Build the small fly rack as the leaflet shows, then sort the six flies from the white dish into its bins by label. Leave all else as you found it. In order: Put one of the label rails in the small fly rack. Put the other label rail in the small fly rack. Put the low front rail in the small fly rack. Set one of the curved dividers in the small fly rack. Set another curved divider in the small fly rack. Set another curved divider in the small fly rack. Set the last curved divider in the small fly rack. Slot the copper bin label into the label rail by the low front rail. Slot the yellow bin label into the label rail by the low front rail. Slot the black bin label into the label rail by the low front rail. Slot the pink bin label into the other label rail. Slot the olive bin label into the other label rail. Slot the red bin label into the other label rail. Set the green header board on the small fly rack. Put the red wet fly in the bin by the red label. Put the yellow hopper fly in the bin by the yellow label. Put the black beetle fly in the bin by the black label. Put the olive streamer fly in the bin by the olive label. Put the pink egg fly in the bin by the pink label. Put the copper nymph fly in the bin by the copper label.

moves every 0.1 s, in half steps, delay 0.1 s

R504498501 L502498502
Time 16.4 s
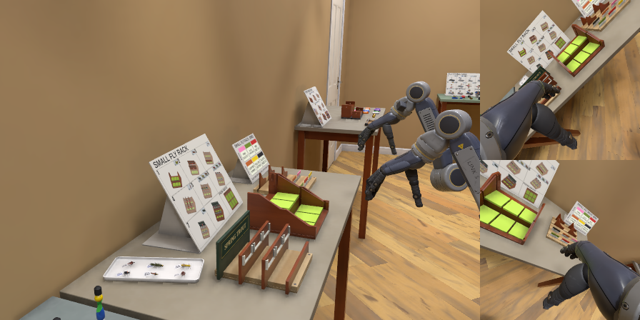C515 R624588603500600500417500555096t515488623i521606624m504606625r487607622l472604602e674604569 L600594498500600500583500445096t515512623i521394624m504394625r487393622l472396602e646605444

R502496502 L502496502
R502488502e500488500 L504488499e500490500
R502478500e502478500 L504476499e502478500
R504466499e502468500 L504464499e502468502
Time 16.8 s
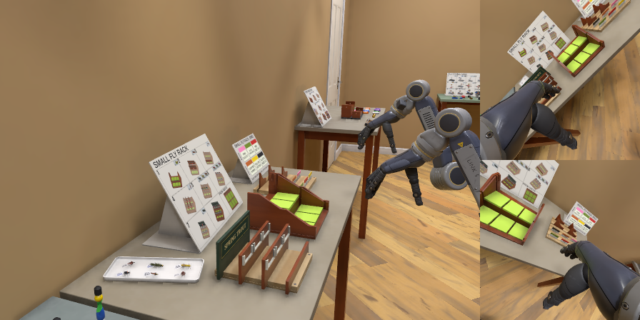C515 R624585603500600500417500555096t515488623i521606624m504606625r487607622l472604602e674601569 L600592498500600500583500445096t515512623i521394624m504394625r487393622l472396602e646602444

R504458499e500460500 L504456501e500460500
R504450501e496452501 L502450502e496452499
R502448502e496450501 L502448502e492452501
R502452502e498452500 L504450501e494456503
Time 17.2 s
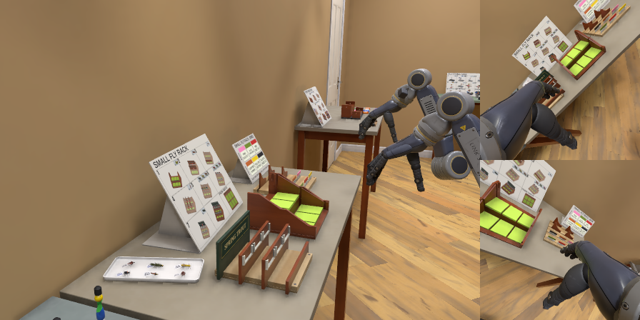C515 R624576603500600500417500555096t515488623i521606624m504606625r487607622l472604602e674593569 L600582498500600500583500445096t515512623i521394624m504394625r487393622l472396602e645594444

R504456501e500458500 L504456499e500458500
R504458499e500460500 L504458499e500460500
R504456499e500458500 L502458502e498460502
R504456501e500458500 L502456502e500458500
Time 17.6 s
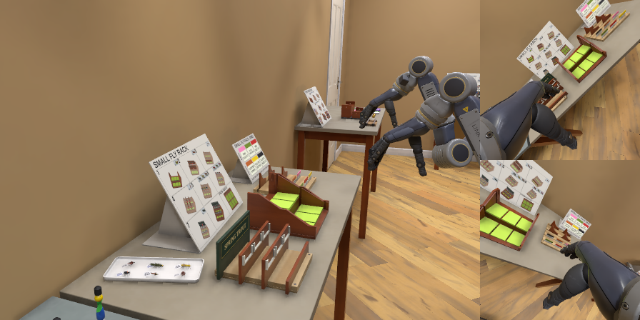C515 R624565602500600500417500555096t515488623i521606624m504606625r487607622l472604602e673581569 L600571498500600500583500445096t515512623i521394624m504394625r487393622l472396602e645582444

R502458502e500458500 L504456501e502458500
R502458502e500458500 L504456499e502458500
R504458499e500458500 L504458499e502460500
R504458499e500460500 L502460502e502460500
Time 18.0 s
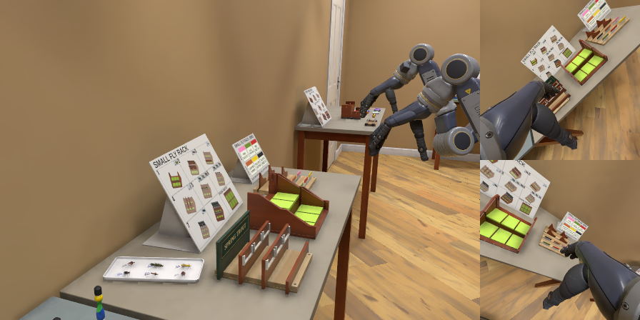C515 R624557603500600500417500555096t515488623i521606624m504606625r487607622l472604602e673574570 L600563498500600500583500445096t515512623i521394624m504394625r487393622l472396602e645575444

R504458499e500458500 L502458502e498460502
R504456501e500458500 L504456499e498458502
R504456501e500458500 L504456501e498460500
R502458502e500458500 L504458501e500460500
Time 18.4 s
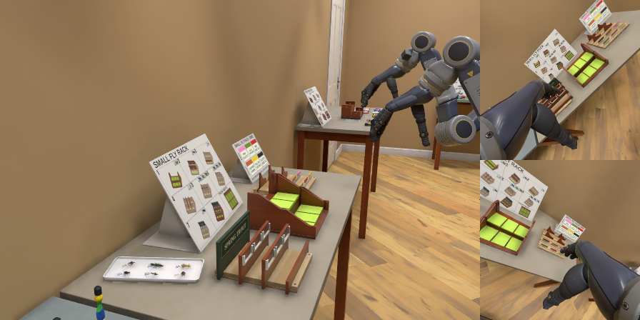C515 R624547603500600500417500555096t515488623i521606624m504606625r487607622l472604602e673565570 L600554498500600500583500445096t515512623i521394624m504394625r487393622l472396602e645566444

R502460502e500460498 L504458501e502460500
R504464501e504464497 L504462499e504462499
R504472499e506472499 L502472500e506472501
R504484499e504484499 L502484502e505486503
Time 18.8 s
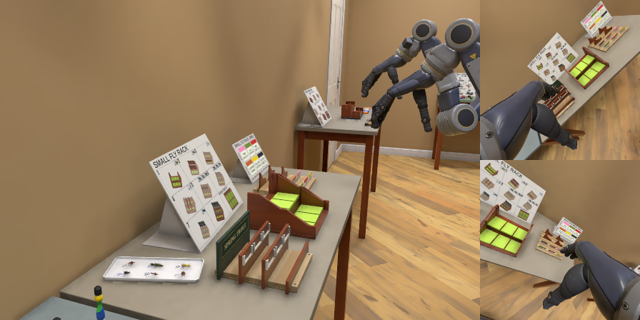C515 R624539603500600500417500555096t515488623i521606624m504606625r487607622l472604602e674556569 L600546498500600500583500445096t515512623i521394624m504394625r487393622l472396602e645557444

hold
hold
hold
L504496499
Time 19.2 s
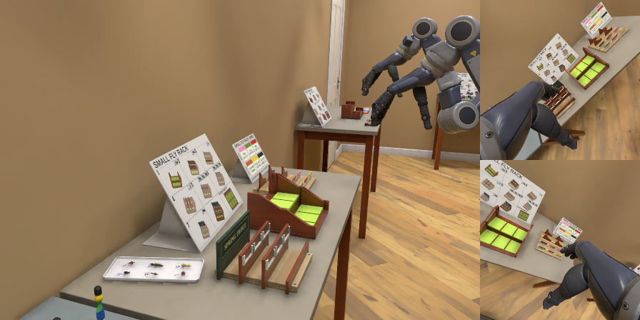C515 R624538602500600500417500555096t515488623i521606624m504606625r487607622l472604602e674554569 L600545498500600500583500444096t515512623i521394624m504394625r487393622l472396602e646555444

hold
B501500501
B507502503
B516505506
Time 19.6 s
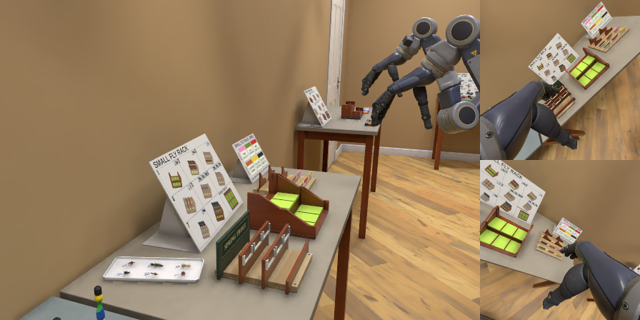C515 R624538602500600500417500555096t515488623i521606624m504606625r487607622l472604602e674554569 L600544498500600500583500445096t515512623i521394624m504394625r487393622l472396602e646555444

B525508509
B533511512
B540514515
B546515518
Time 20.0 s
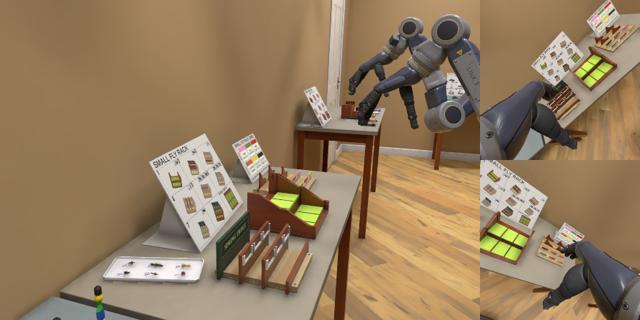C515 R609538602500600500415500553096t515488623i521606624m504606625r487607622l472604602e663554571 L589544497500600500585500447096t515512623i521394624m504394625r487393622l472396602e638555445

B550516520
B553518521
B554518521
B554518521
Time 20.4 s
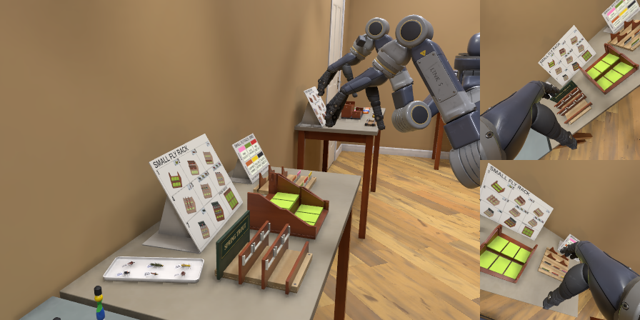C515 R578538601500600500411500547096t515488623i521606624m504606625r487607622l472604602e632554573 L566545494500600500588500453096t515512623i521394624m504394625r487393622l472396602e617555446

B552517520
B548516518
B543514517
B537512515
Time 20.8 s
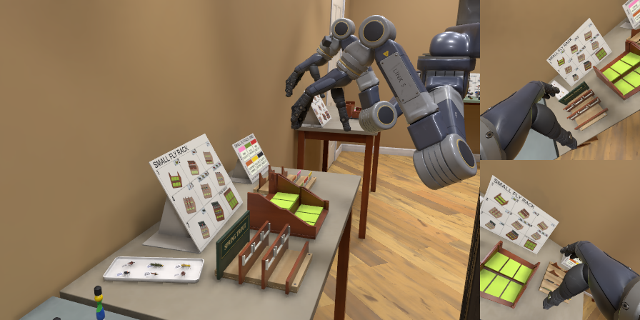C515 R555538598501600500409500542096t515488623i521606624m504606625r487607622l472604602e613554573 L548545491501600500591500458096t515512623i521394624m504394625r487393622l472396602e604555446

B529509511
B521507508
B512504505
hold
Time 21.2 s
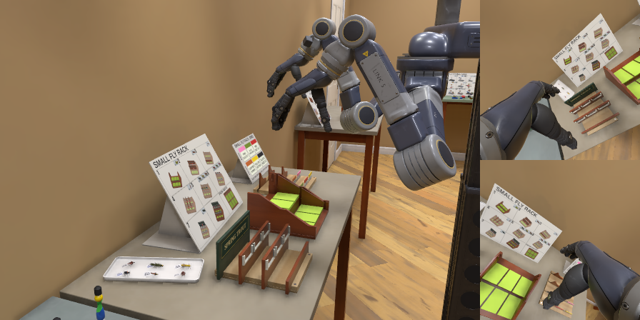C515 R541538596501600500408500539096t515488623i521606624m504606625r487607622l472604602e598554573 L537545489500600500592500461096t515512623i521394624m504394625r487393622l472396602e593555445

hold
B500500500 E499501
E488514
E466542
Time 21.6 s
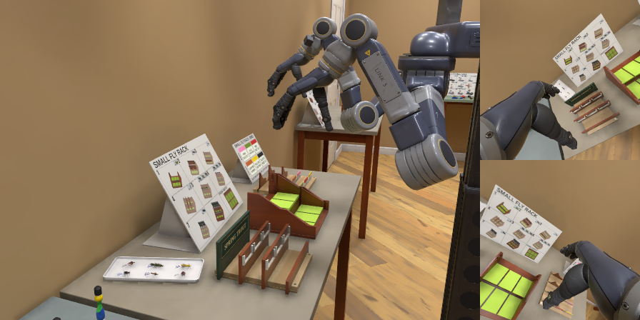C515 R542537596500600500408500539096t515488623i521606624m504606625r487607622l472604602e597554573 L539544489500600500592500461096t515512623i521394624m504394625r487393622l472396602e593555445

E439574
E418599
E411607
E421596
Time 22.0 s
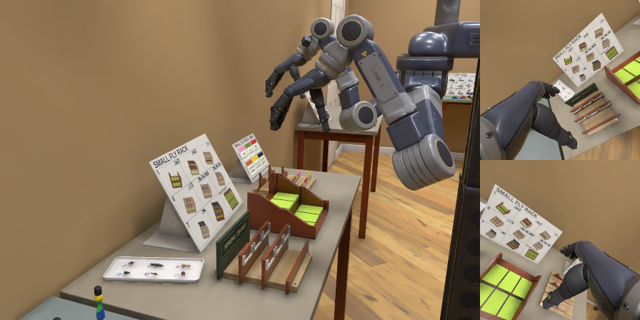C515 R541538596500600500408500539096t515488623i521606624m504606625r487607622l472604602e597554573 L537545489500600500592500461096t515512623i521394624m504394625r487393622l472396602e592555445

E446566
hold
hold
hold
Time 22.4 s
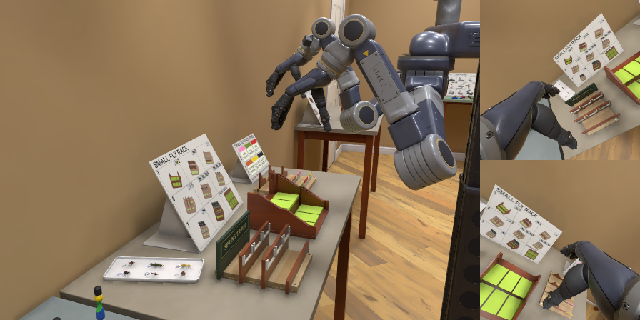C515 R541538596500600500408500539096t515488623i521606624m504606625r487607622l472604602e597554573 L538545489500600500592500461096t515512623i521394624m504394625r487393622l472396602e592555445

hold
hold
hold
hold
hold
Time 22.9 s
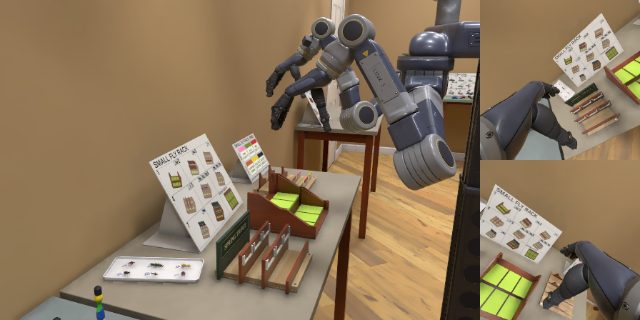C515 R541538596500600500408500539096t515488623i521606624m504606625r487607622l472604602e597554573 L538545489500600500592500461096t515512623i521394624m504394625r487393622l472396602e592555445

Li501500500r500513502l500503502
Li502500500m501500500r501546492l502524507
Li502500500m502500500r502561468l506556494
Lr502549450l507561465
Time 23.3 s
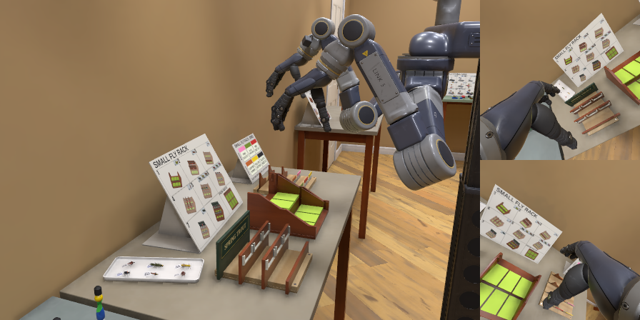C515 R541538596500600500408500539096t515488623i521606624m504606625r487607622l472604602e597554573 L538545489500600500592500461096t515512623i523395624m505394625r488439612l474425609e592555445

Lr502521458l504537454
Ll501509465
Ll500500488
Lr500500495l501499495
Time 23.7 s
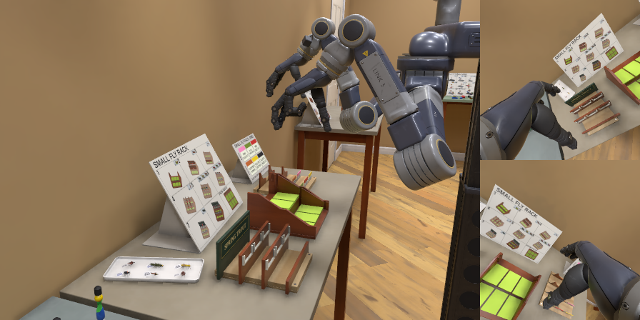C515 R541538596500600500408500539096t515488623i521606624m504606625r487607622l472604602e597554573 L538545489500600500592500461096t515512623i523394624m506394625r490460571l478462563e592555445

L504500500
L504508495499498498500r500499497
L508518489498496496500
L512530480497496495500e529514499
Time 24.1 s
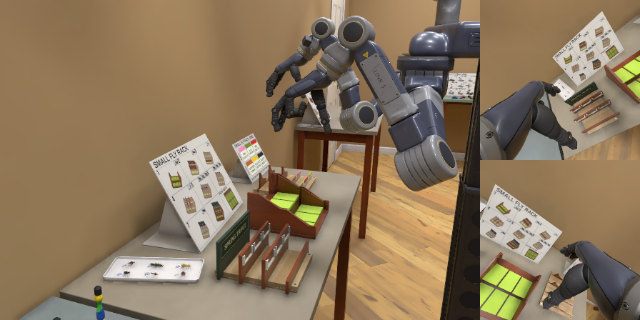C515 R541538596500600500408500539096t515488623i521606624m504606625r487607622l472604602e597554573 L538546488501600500593499462096t515512623i523394624m506394625r490460567l479461560e593556445

L516542474497494490500e542520498
L520554469496492488500e550524501
L527564466496492488500e560530507
L534572466498492488500e567536512
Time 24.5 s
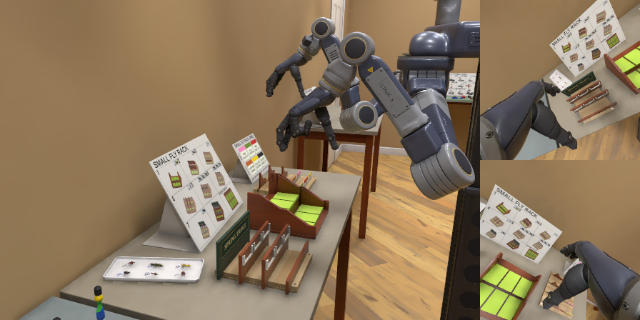C515 R541538596500600500408500539096t515488623i521606624m504606625r487607622l472604602e597554573 L541557481509600498594491467096t515512623i523394624m506394625r490460567l479461560e602560445

L541578470497492486500e573538518
L547584473499494485500e575538526
L551586480502494486500e578540536
L553584493502496487500e574542547
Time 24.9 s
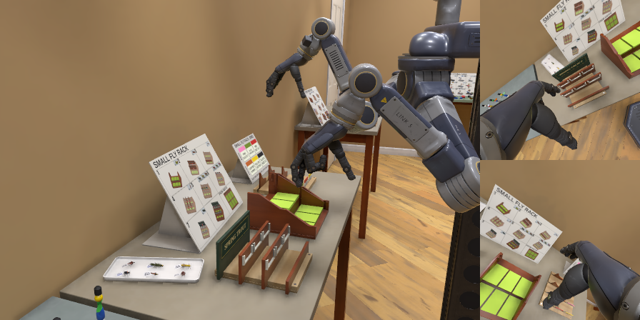C515 R541538596500600500408500539096t515488623i521606624m504606625r487607622l472604602e597554573 L551575474520598498594480472096t515512623i523394624m506394625r490460567l479461560e618568449

L554580504503498489500e570542556
L549576515505500493500e565540563
L542570525507502496500
L534560534507502501500
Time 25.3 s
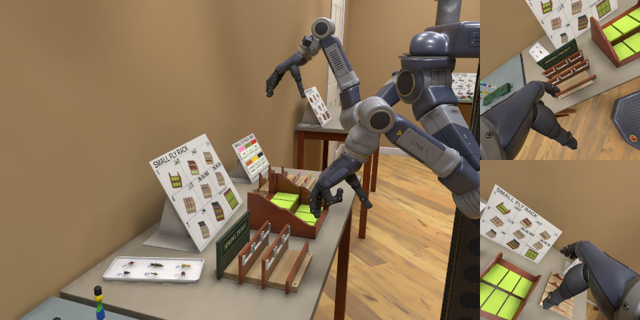C515 R541538596500600500408500539096t515488623i521606624m504606625r487607622l472604602e597554573 L563595477527596503593475472096t515512623i523394624m506394625r490460567l479461560e637580466

L523548540508504503500
L509536543508504507500e518532574
L498526544506506512500e506534580
L488516542504506516500e497530576
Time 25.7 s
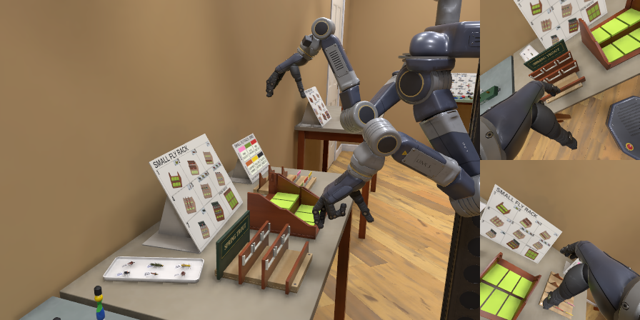C515 R541538596500600500408500539096t515488623i521606624m504606625r487607622l472604602e597554573 L565604485523597507593480468096t515512623i523394624m506394625r490460567l479461560e642586479

L481506537502504517500e490524566
L475498531500504518500e483520558
L472492524498504517500e478516552
L469486518496504518500e474514545
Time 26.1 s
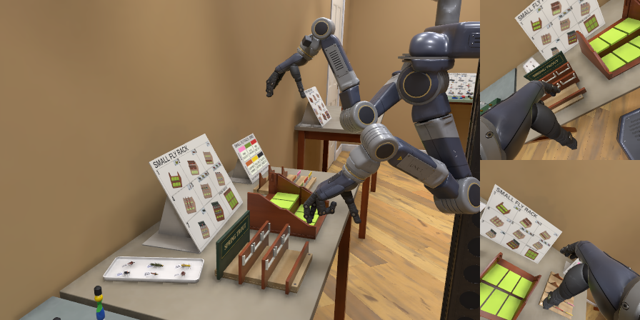C515 R541538596500600500408500539096t515488623i521606624m504606625r487607622l472604602e597554573 L558605493509599507593494464096t515512623i523394624m506394625r490460567l479461560e639592497

L471482513496504518500e475512538
L475482508497502515500e477510530
L478484505496500513500e480506522
L484486504497500511500e483506516
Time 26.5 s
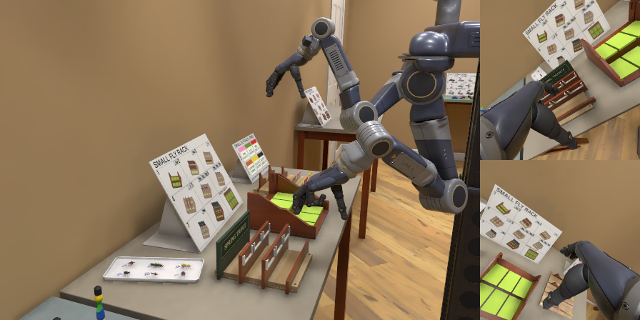C515 R541538596500600500408500539096t515488623i521606624m504606625r487607622l472604602e597554573 L551601495498600504593504463096t515512623i523394624m506394625r490460567l479461560e634594504

L492490502497502506500e489504508
L496494502e493500504
Le498500501
hold
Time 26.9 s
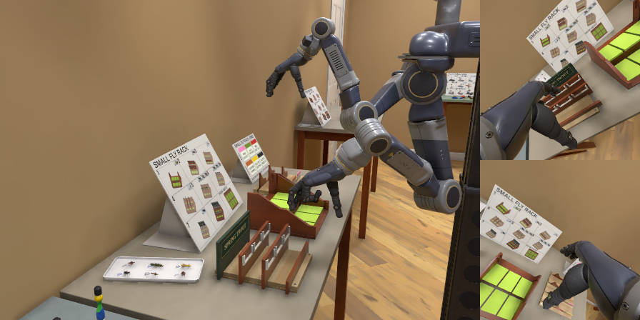C515 R541538596500600500408500539096t515488623i521606624m504606625r487607622l472604602e597554573 L549600495495600502592506462096t515512623i523394624m506394625r490460567l479461560e632595505

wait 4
L505498502
hold
hold
hold
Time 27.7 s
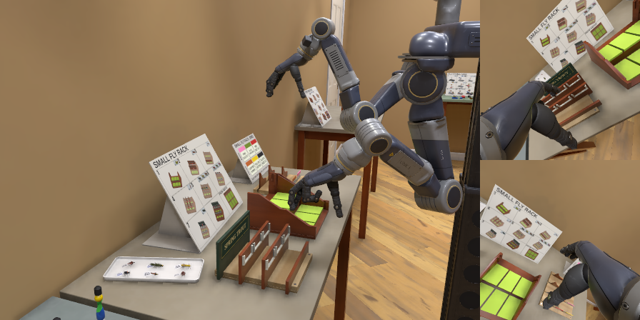C515 R541538596500600500408500539096t515488623i521606624m504606625r487607622l472604602e597554573 L550600495495600502592506462096t515512623i523394624m506394625r490460567l479461560e633594505

R511496508e501494493 L495490503t500494501i500510501m500507500
R520494517500498500500e502492487 L484484504t500488501i500515501m500512500
R534510534500494500500e508506489 L457492509t500488501i501513500m500512500
R548528549500492500500e513520495 L433508515501498502500t500487500i501511500m500512500
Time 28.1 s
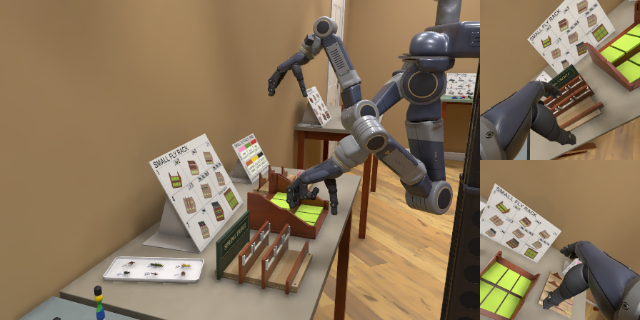C515 R543537598500600500407500538096t515488623i521606624m504606625r487607622l472604602e597553571 L546598495495600502592506462084t515504624i523407625m506403625r490460567l479461560e627596507

R557542558500492500500e520526492 L415518519t500488500i500512500m500512500
R564550561500492500500e526520480 L409526520t500487500i500513500m500512500
R564556561500492500500e526512473 L407530521t500488500i500512500m500512500
R563558560502490499500e522502473 L409534520t500489500i500512500m500512500
